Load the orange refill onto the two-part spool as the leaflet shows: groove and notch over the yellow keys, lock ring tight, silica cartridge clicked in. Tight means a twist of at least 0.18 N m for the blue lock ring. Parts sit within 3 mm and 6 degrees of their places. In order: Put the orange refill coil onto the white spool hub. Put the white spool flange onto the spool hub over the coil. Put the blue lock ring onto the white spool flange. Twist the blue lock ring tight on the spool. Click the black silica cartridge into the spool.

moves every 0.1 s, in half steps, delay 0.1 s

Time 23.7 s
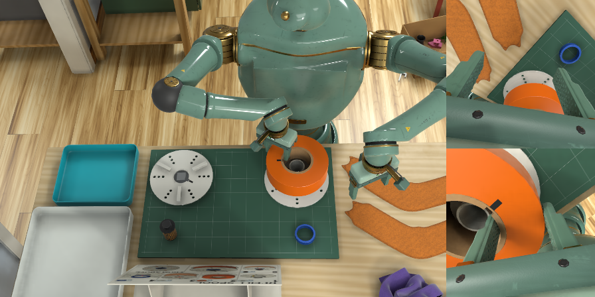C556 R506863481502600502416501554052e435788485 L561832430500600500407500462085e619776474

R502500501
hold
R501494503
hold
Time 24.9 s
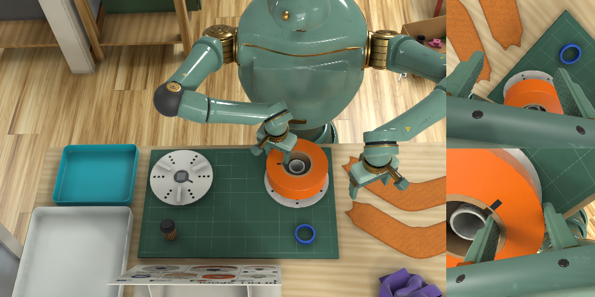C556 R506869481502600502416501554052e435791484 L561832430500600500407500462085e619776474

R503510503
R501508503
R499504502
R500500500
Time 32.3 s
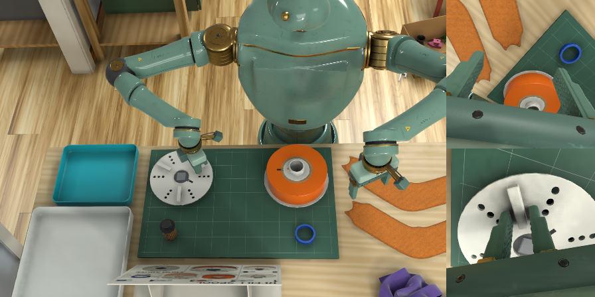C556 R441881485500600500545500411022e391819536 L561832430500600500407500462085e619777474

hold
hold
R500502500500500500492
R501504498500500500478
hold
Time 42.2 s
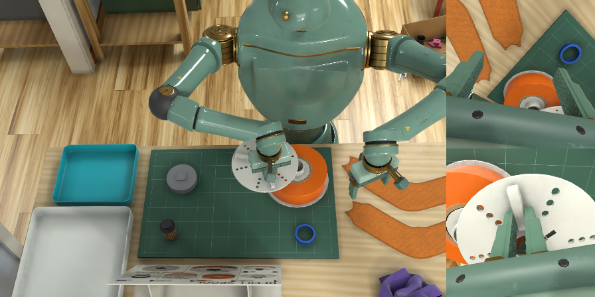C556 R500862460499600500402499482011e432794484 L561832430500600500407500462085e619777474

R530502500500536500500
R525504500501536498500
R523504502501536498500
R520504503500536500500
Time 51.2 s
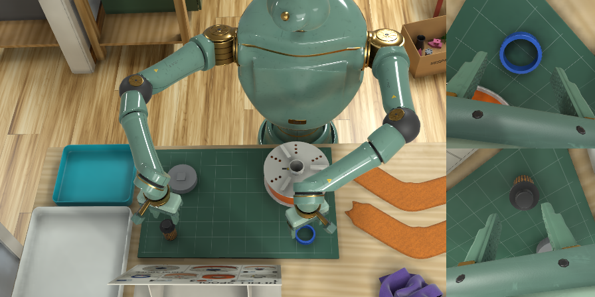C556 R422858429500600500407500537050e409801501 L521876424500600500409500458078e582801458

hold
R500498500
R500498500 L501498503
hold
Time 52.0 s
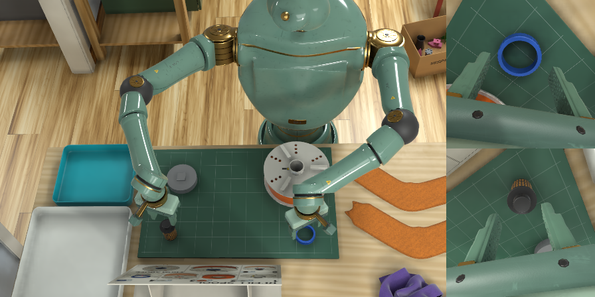C556 R422858429500600500407500537050e409801501 L521877424500600500410500457072e582801458

L504516501497500501500
L504520501
L504524501
L499522502
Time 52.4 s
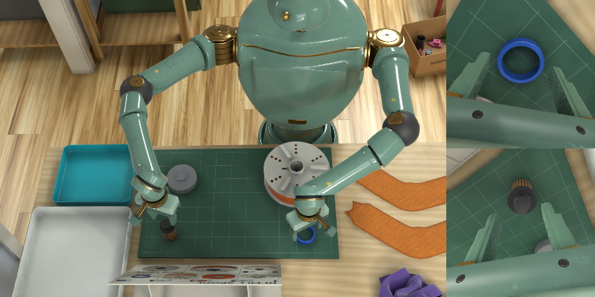C556 R422858429500600500407500537050e409801501 L522881424500600499410499457072e582803457

L499518502
L500512500
L500508500
hold
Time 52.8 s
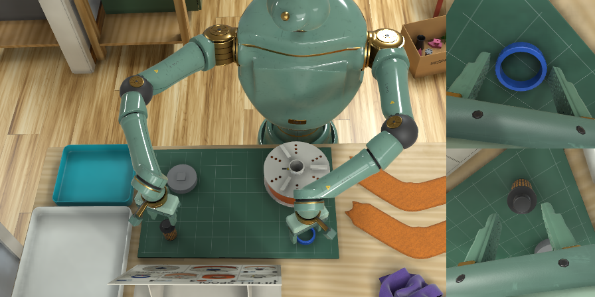C556 R422858429500600500407500537050e409801501 L522885424500600499410499457072e582806457

hold
L500498500
hold
L500498500500500500460
L499498502500500500460
L497498501500500500460
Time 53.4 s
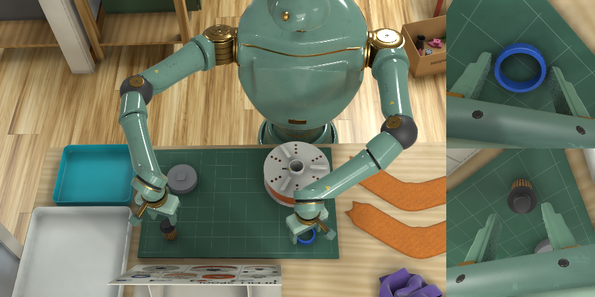C556 R422858429500600500407500537050e409801501 L521885424500600499410499457058e582806457

L499498502500500500490
L500498500500500500490
L502498501500500500490
hold
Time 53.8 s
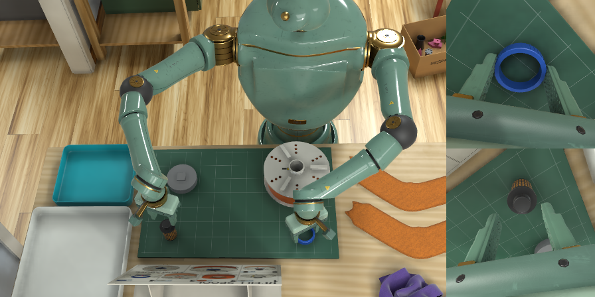C556 R422858429500600500407500537050e409801501 L521885424500600499410499457058e581806457

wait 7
L499498502
hold
hold
hold
L502494501
L502490501
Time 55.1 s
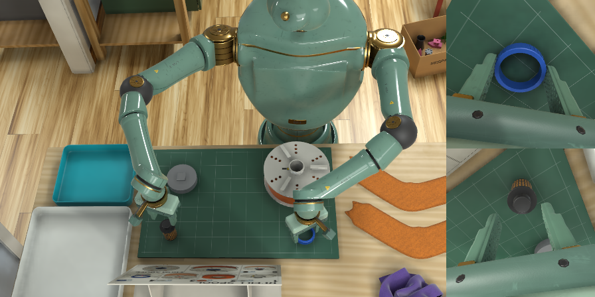C556 R422858429500600500407500537050e409801501 L521885424500600500410500457058e581806457

L501484503
L501478503
L501468503
L502466501
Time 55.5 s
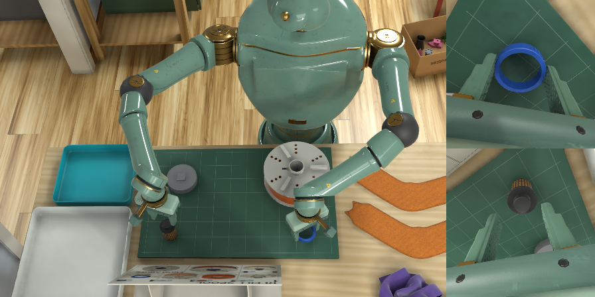C556 R422858429500600500407500537050e409801501 L521881424500600499410499457058e582804457

L502478501
L499492502
hold
L500498500
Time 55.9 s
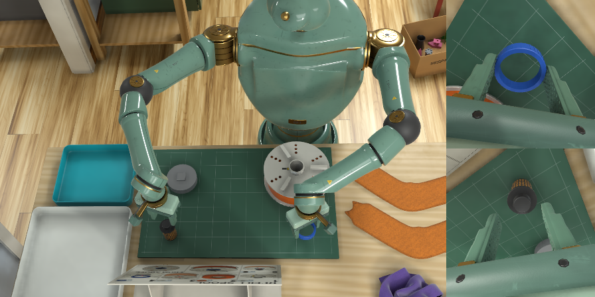C556 R422858429500600500407500537050e409801501 L521878424500600500410500457058e583802458

L502496501
L502488505
L502478513e505476504
L503462522
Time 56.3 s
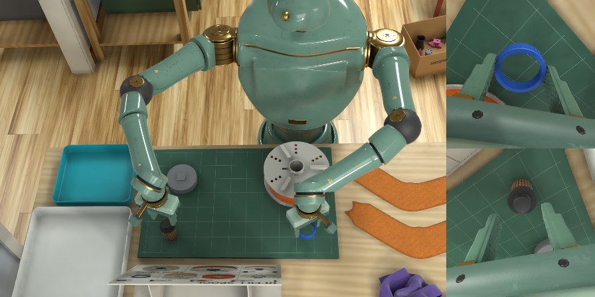C556 R422858429500600500407500537050e409801501 L522876425500600499409499457058e583801458

L502452530
L501450539
L501458547
L499468557
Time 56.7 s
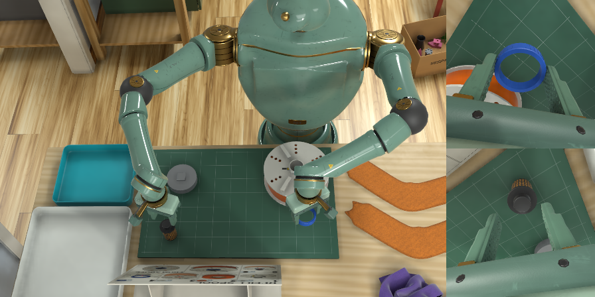C556 R422858429500600500407500537050e409801501 L522866433499600499410499457058e587791460

L498478567
L497486575
L497488580
L496490579501498498500
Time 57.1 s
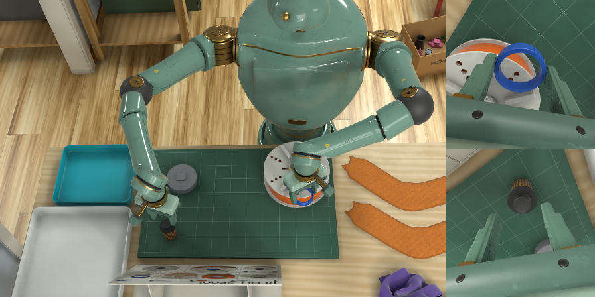C556 R422858429500600500407500537050e409801501 L521862446500600499410499457058e589785462

L495492575
L496496573
L496502571502500501500
L495506562
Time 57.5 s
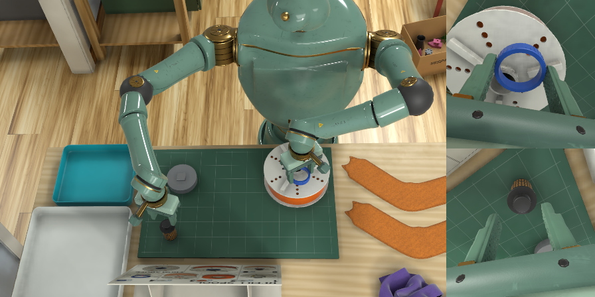C556 R422858429500600500407500537050e409801501 L520861464500600499410500456058e587778465

L494506549
L496506535
L500506525
L502502513
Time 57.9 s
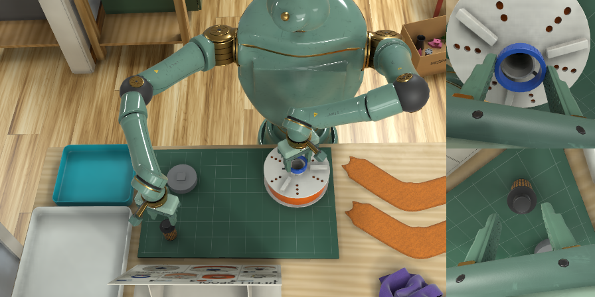C556 R422858429500600500407500537050e409801501 L519863472500600499410500456058e585777466

hold
hold
hold
L498502499
L497506497
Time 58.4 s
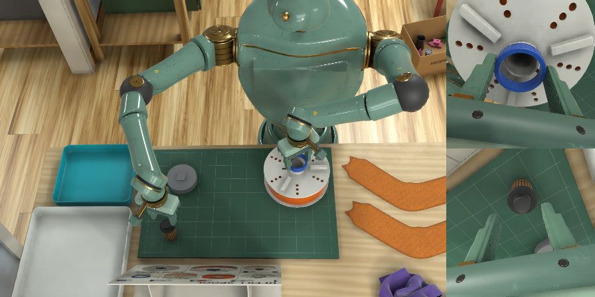C556 R422858429500600500407500537050e409801501 L519863472500600500410500456058e584777466

L499508497
L501508498499500502500
hold
hold
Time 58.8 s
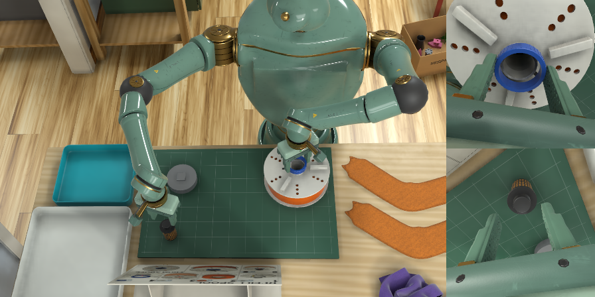C556 R422858429500600500407500537050e409801501 L519865472499600499410499456058e584778465

L499500502
hold
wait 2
L501498503
L501500503
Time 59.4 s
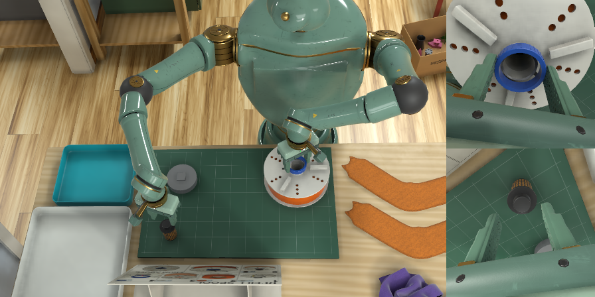C556 R422858429500600500407500537050e409801501 L519865472499600499410499456058e584778465

L501502503
L501504503
L501506503
L499506502
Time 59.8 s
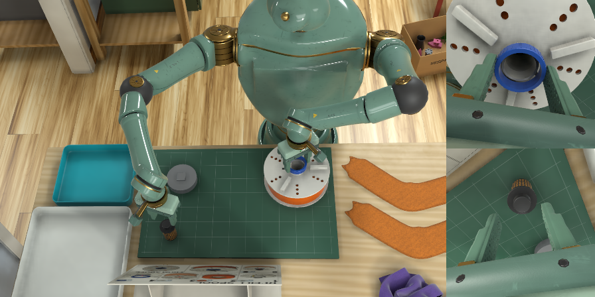C556 R422858429500600500407500537050e409801501 L519866472499600499410499457058e584779465

hold
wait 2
L502500501
L500502500
L500504500
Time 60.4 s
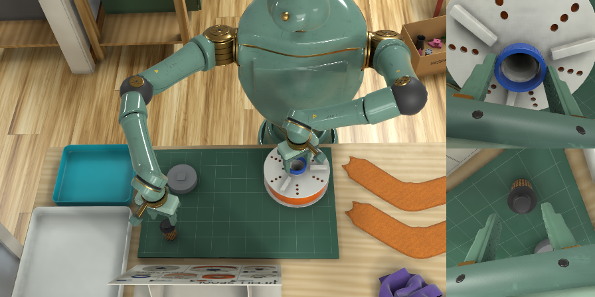C556 R422858429500600500407500537050e409801501 L519867472499600499410499456058e584779465

hold
L502500501
L502500501
hold
hold
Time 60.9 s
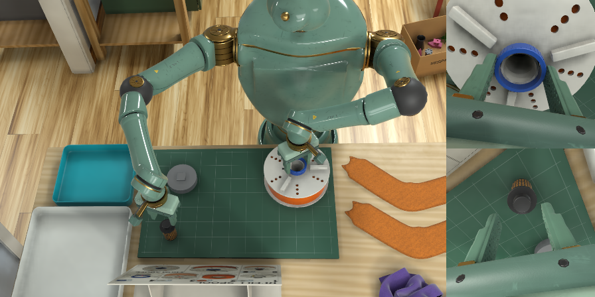C556 R422858429500600500407500537050e409801501 L519867472499600499410499456058e584779465

L499500502
L499502502
L500504500
L500502500
hold
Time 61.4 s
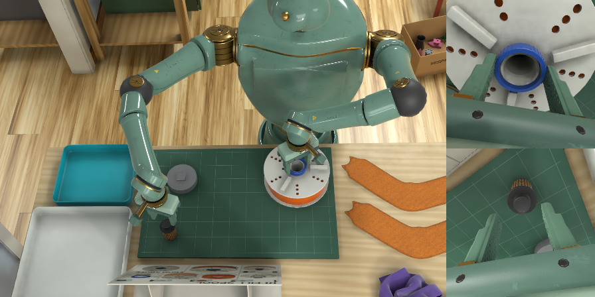C556 R422858429500600500407500537050e409801501 L519868472500600499410499456058e583780464

hold
L500500500
L500502500
hold
L500504500
hold
L500506500
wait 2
L499506502500514500500
L499506502500530500500
L501506503500536500500
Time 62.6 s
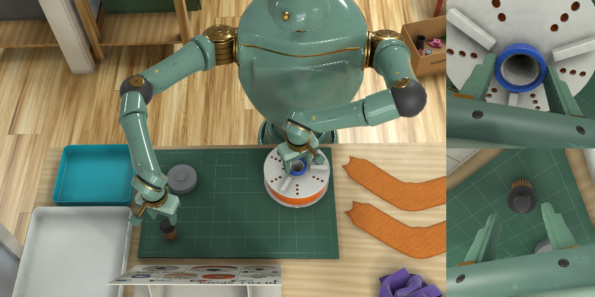C556 R422858429500600500407500537050e409801501 L519868472500600499406499466058e584781464

L501506503500536500500
L501508503500534500500
L503508503500534500500
L503508503500536500500
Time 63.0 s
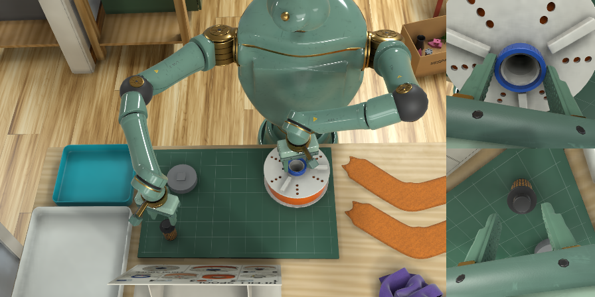C556 R422858429500600500407500537050e409801501 L519868472499600499401499488058e585783463

L501508503500536500500
L501508503500536500500
L501506503500536500500
L501506503500536500500
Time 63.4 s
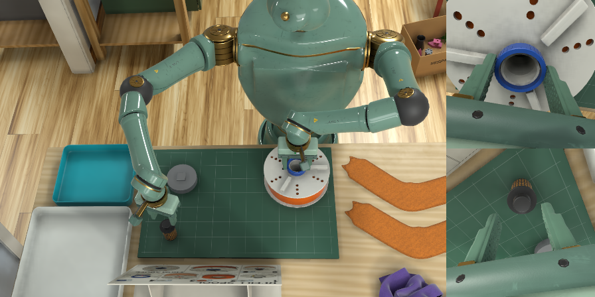C556 R422858429500600500407500537050e409801501 L519868472499600500401499517058e586787461

L502506501500536500500
L502506501500536500500
L501508503500536500500
L501506503500536500500
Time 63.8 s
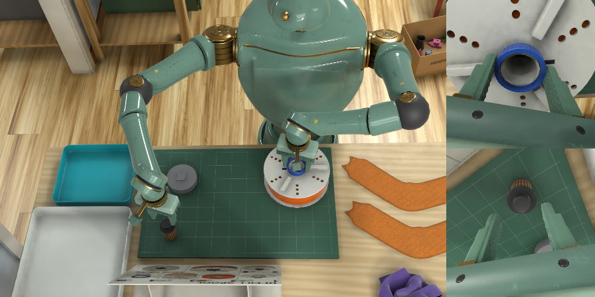C556 R422858429500600500407500537050e409801501 L519868472499600500408499539058e586789460

L501506503500534500500
L501506503500522500500
hold
hold
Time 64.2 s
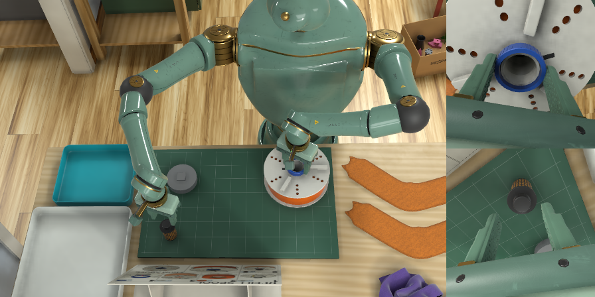C556 R422858429500600500407500537050e409801501 L519868472499600500417499556058e587791460

L501508503500516500500
L501508503500532500500
L501508503500538500500
L502506501499540502500
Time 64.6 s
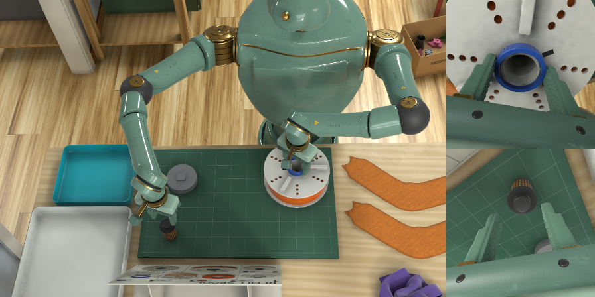C556 R422858429500600500407500537050e409801501 L518868472499600500429499570058e587793459

L504506501499540502500
L504508501500538500500
L504508501500538500500e504528495
L502508501500540500500
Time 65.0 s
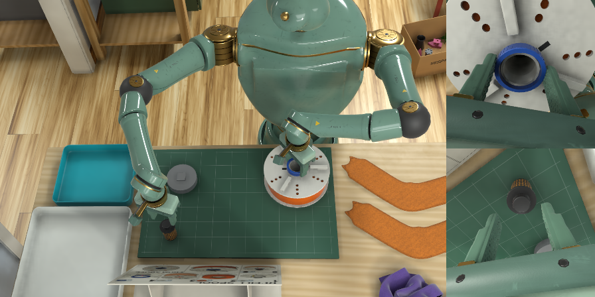C556 R422858429500600500407500537050e409801501 L518868472498600500451499587058e588797458

L502508501500540500500
L504506501500538500500
L504508501500538500500
L504508501500540500500
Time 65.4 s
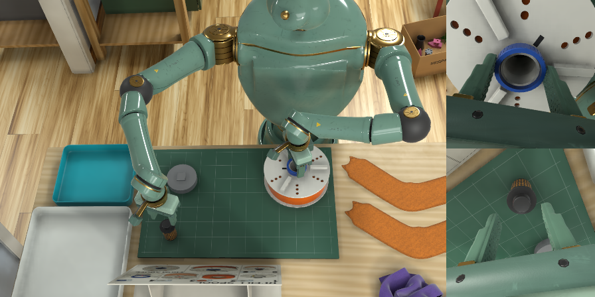C556 R422858429500600500407500537050e409800501 L518868473498600500478499597058e589801458

L504506501501540498500
L504506501501540498500
L504506501500542500500
L504506501500542500500
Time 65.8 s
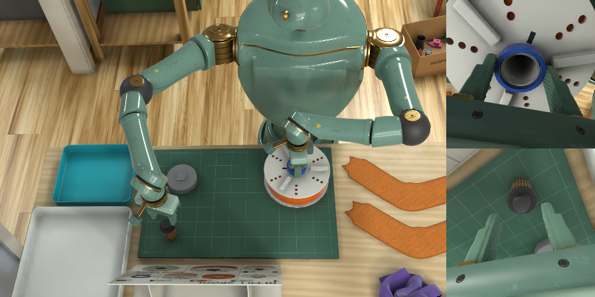C556 R422858429500600500407500537050e409800501 L518868473498600501506499600058e589804457

L504508501501540498500
L504508501501538498500
L504508501500538500500
L504508501500540500500e501526498
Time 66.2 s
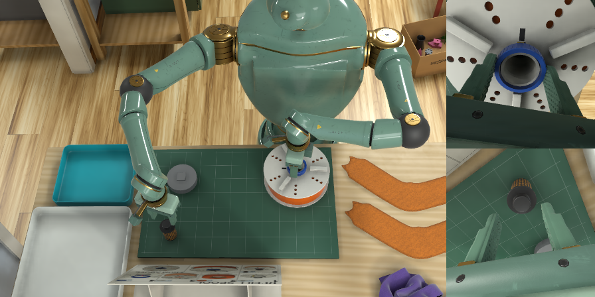C556 R422858429500600500407500537050e409800501 L518868473498600501534499594058e590806457

L504508501500540500500
L504508501500538500500
L504508501498538499500
L506506502498540499500
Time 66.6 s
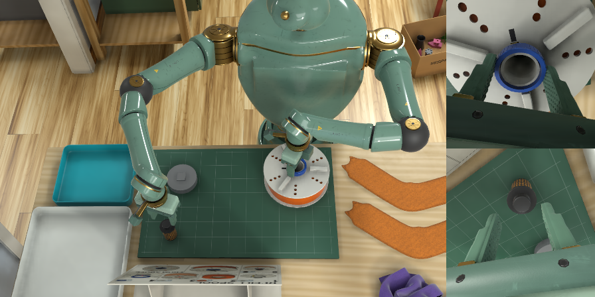C556 R422858429500600500407500537050e409800501 L518868473499600502556499583058e590809457

L506506502500540500500
L506506502500538500500
L504506501498538499500
L504506501500540500500
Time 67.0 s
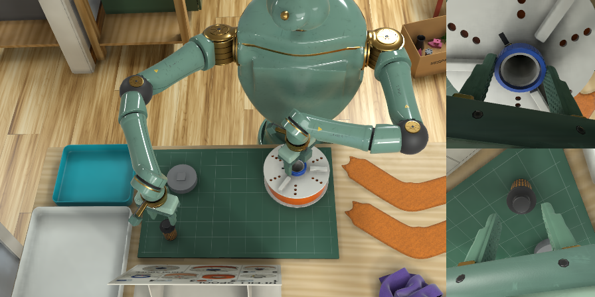C556 R422858429500600500407500537050e409800501 L519868473499600502577499563058e590812457

L504506501500540500500e502526501
L504506501500538500500
L504508501500538500500
L504508499500538500500
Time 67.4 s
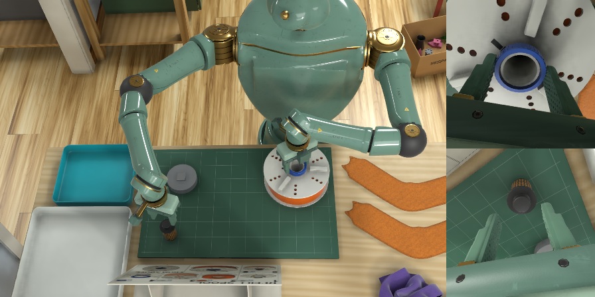C556 R422858429500600500407500537050e409800501 L519868473500600502593499536058e589816457

L504508499500540500500
L504508499500540500500
L502508501499538502500
L502508501499538502500
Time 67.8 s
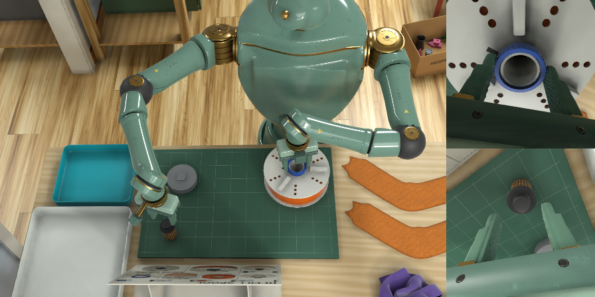C556 R422858429500600500407500537050e409800501 L519868473500600502600499508058e589819457

L503508499500540500500
L503506499499540502500e501528503
L503506499499538502500
L503508499500538500500
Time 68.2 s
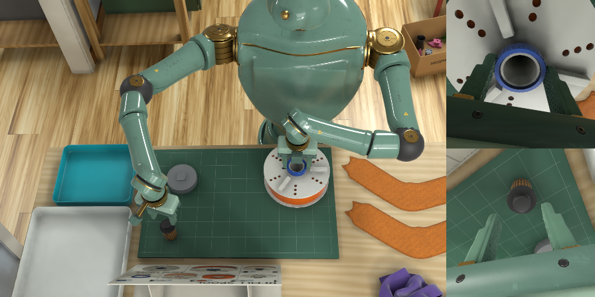C556 R422858429500600500407500537050e409801501 L519868473501600501598500480058e589822457

L503508499499540502500
L501508498499540502500
L503508499500540500500
L503508499499540502500
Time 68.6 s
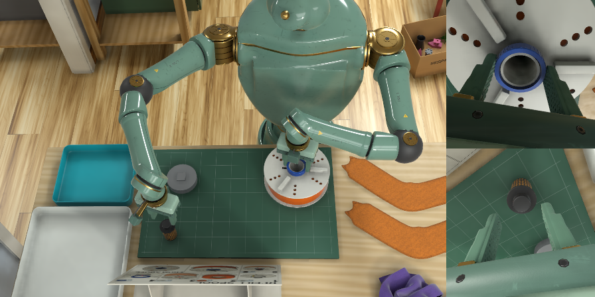C556 R422858429500600500407500537050e409800501 L519868473501600501589499454058e589825457

L500508500499528502500
hold
hold
hold
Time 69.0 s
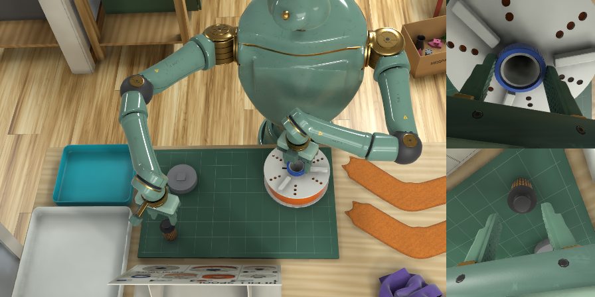C556 R422858429500600500407500537050e409800501 L519868473501600501583500444058e589826458

L500508500502512501500
L502508501502522501500e501524504
L500508500500516500500
hold
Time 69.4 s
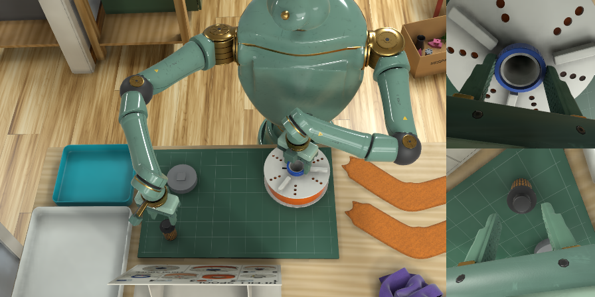C556 R422858429500600500407500537050e409800501 L519868473501600501577500437058e588827458

hold
hold
L500508500500502500514
L500508500500502500510
hold
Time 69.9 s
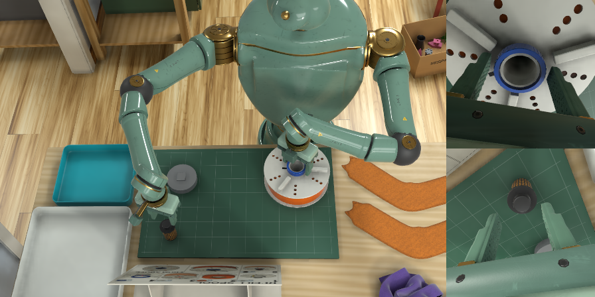C556 R422858429500600500407500537050e409800501 L519869473501600501576499435071e588828458

hold
L501498503
hold
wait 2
L499500502500490500500
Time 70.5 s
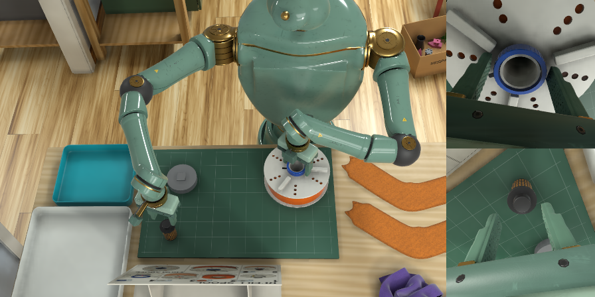C556 R422858429500600500407500537050e409800501 L519870473501600501576499435068e588829458

L500498500500482500500
L500498500500480500500
L500498500500480500500
L499500502500480500500
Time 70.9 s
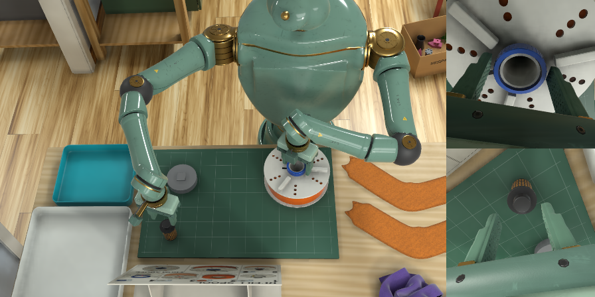C556 R422858429500600500407500537050e409800501 L519869473501600501584499445068e588827458

L501500503500480500500
L501500503
hold
hold
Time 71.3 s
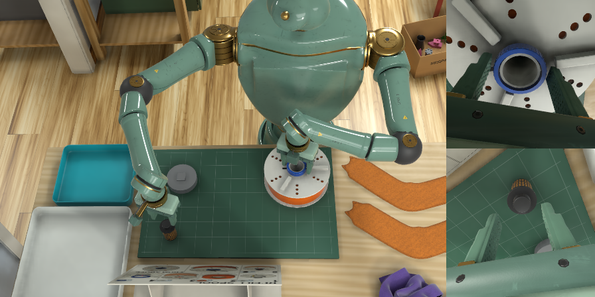C556 R422858429500600500407500537050e409800501 L519870473501600501589499454068e589826458

L500496500500504500500
L500490500500506500500
L500488500
L500492500499498502500
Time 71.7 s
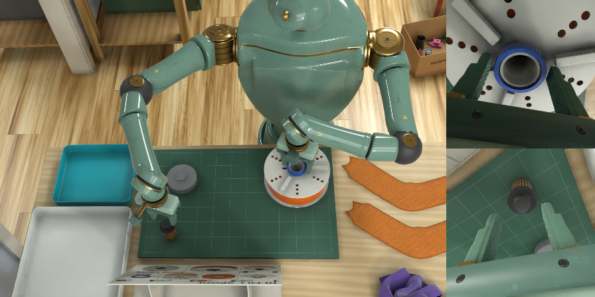C556 R422858429500600500407500537050e409800501 L519868473501600501588499452068e589825457

L502496501500480500500
L502498501500458500500
L500498500500432500500e503478497
L500500500500410500500
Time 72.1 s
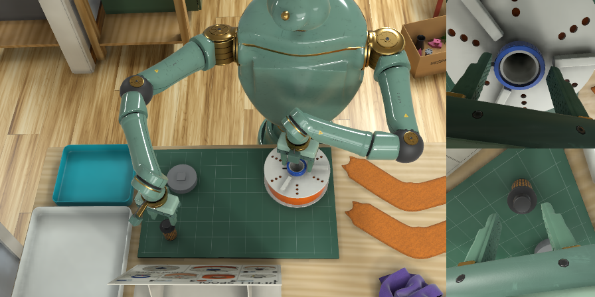C556 R422858429500600500407500537050e409801501 L519868473501600501596500472068e589821457

L500500500500402500500
L499498502500400500500
L501498503500400500500e500464500
L502498501501400498500
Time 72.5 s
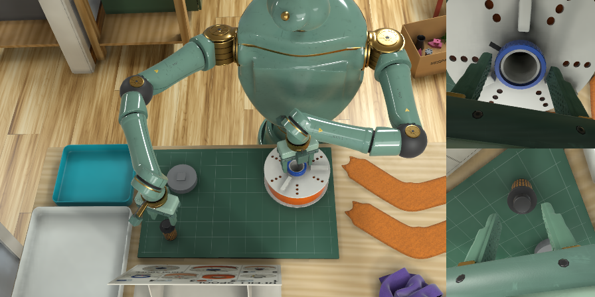C556 R422858429500600500407500537050e409801501 L519868473500600501594500535068e590815457

L499498502501400498500
L499498502500400500500
L499500502500402500500e499466504
L502500501500402500500
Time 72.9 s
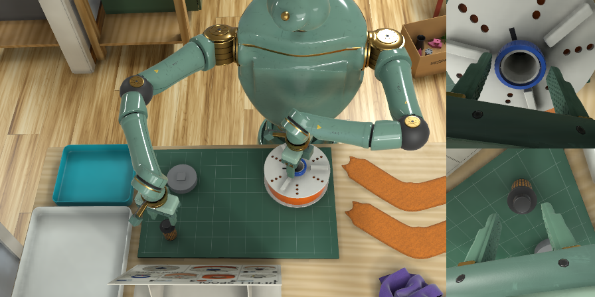C556 R422858429500600500407500537050e409801501 L519868473500600501545499589068e589806457

L502498501500400500500
L501498503500400500500
L499498502500402500500
L500498500501402498500e491466507
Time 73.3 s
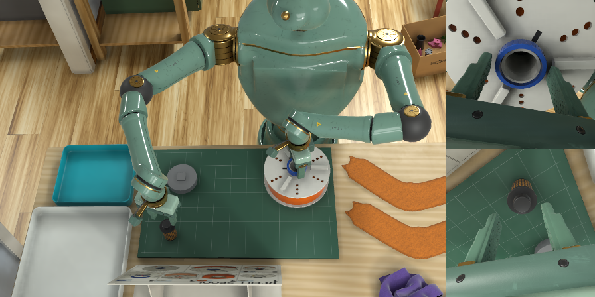C556 R422858429500600500407500537050e409800501 L519868473499600501472499596068e589798458

L500498500501400498500
L500500500500400500500
L499498502500400500500
L501498503500400500500
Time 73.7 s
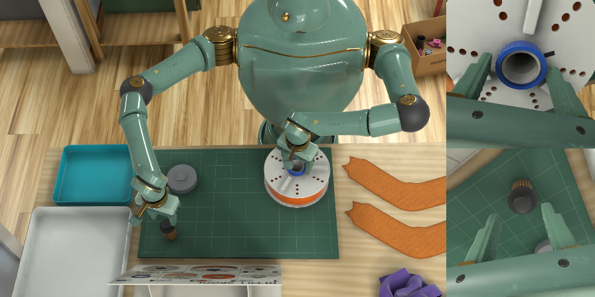C556 R422858429500600500407500537050e409801501 L519868473500600500410500543068e586787461

L502498501500400500500
L501500503500402500500
L501500503500402500500
L500498500501404498500e483464519
